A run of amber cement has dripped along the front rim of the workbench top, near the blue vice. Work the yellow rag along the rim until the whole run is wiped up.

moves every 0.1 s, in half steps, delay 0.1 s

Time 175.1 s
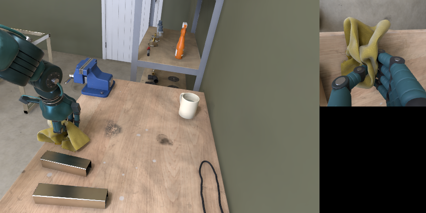C534 R436621388501594534503466594000t500487643i535496644m512504648r488502647l465496644

R522418491494478498500
R533432488492468496500
R545448484490464494500
R553460481490462494500
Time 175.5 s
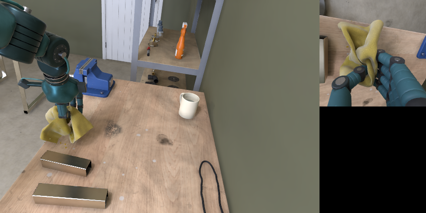C534 R442606386498596529483471594000t500487643i535496644m512503648r488502647l465496644

R561474479490462496500
R567482475492462496500
R567490475492464494500
R567494473490464494500
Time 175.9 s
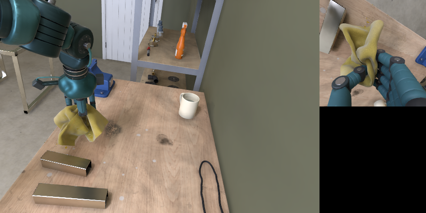C534 R456602380495597523456478587000t500487643i535496644m512503648r488502647l465496644

R565498475490464494500
R567496473490462494500
R567496475490462494500
R567496475490464494500
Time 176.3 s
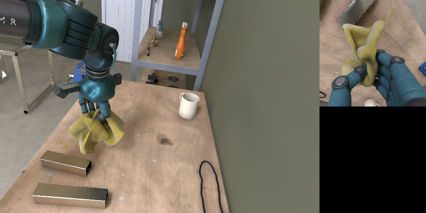C534 R470601375494599514433486573000t500487643i535496644m512503648r488502647l465496644

R565496475492464494500
R565496473492464494500
R567496473490464494500
R565496475490464494500
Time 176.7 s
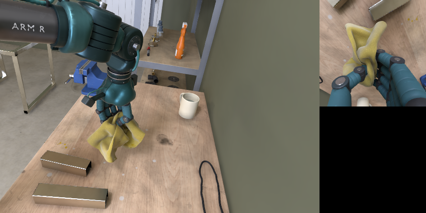C534 R485600369496600507415493553000t500487643i535496644m512503648r488502647l465496644

R563496475490464494500
R559496477492466494500
R547498482494474494500
R531498489496482496500
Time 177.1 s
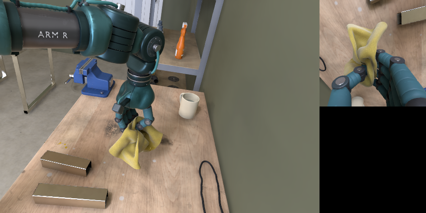C534 R497599364499600501405498532000t500487643i535496644m512503648r488502647l465496644

R514498495
R504500498498498498500
hold
hold
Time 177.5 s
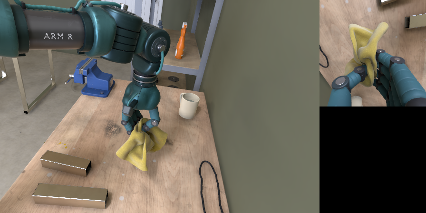C534 R499599363500600500404500528000t500487643i535496644m512503648r488502647l465496644

hold
R488500503500502500500
R474500505502506502500
R455502510504512504500
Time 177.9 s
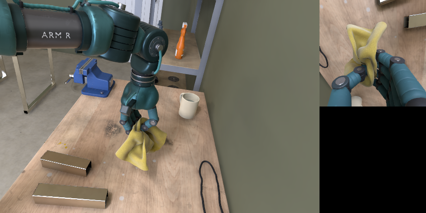C534 R496599364499600500404499530000t500487643i535496644m512503648r488502647l465496644

R437502513504518506500
R415502518506522510500
R399504521507526512500
R391504523509528512500
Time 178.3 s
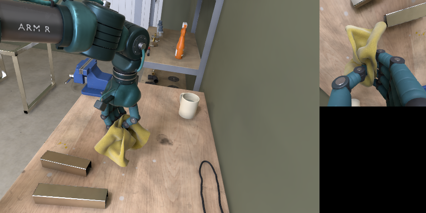C534 R479600368494600504411492544000t500487643i535496644m512503648r488502647l465496644

R389504523509528512500
R389504523509528512500
R391504523507530512500
R389508523509530514500
